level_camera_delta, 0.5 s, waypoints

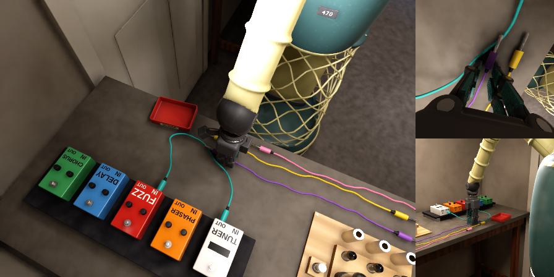R 67 695 298, 0 100 1, 43 -1 90, 24. Camera 1575, 1 89 45, 100 -1 0

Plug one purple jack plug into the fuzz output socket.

R487500505500500500500
